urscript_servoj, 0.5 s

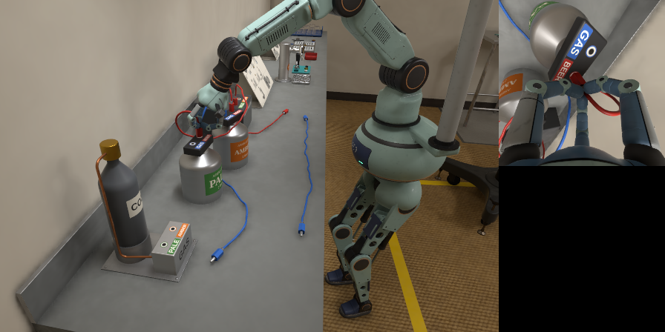R joints -13 39 75 -22 39 48, 692 98 1051, 44 -13 -89, 83 -32 46, 4, tips 0 -6 127, 10 6 132, -10 7 132. Torso joints 316. Base. Camera 687 1077 1516, -13 -84 -53, -99 15 1
servoj([-0.2214, 0.6875, 1.3134, -0.3881, 0.6794, 0.8359])
rq_move(247)
set_thumb([0.000, -0.006, 0.127])
set_index([0.010, 0.006, 0.132])
set_middle([-0.010, 0.007, 0.132])
set_torso([0.316])
set_base([0.000, 0.000, 0.0000])

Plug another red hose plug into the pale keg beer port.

servoj([-0.2183, 0.6827, 1.3166, -0.3861, 0.6798, 0.8318])
rq_move(255)
set_thumb([0.000, -0.011, 0.130])
set_index([0.005, 0.003, 0.127])
set_middle([-0.005, 0.003, 0.127])
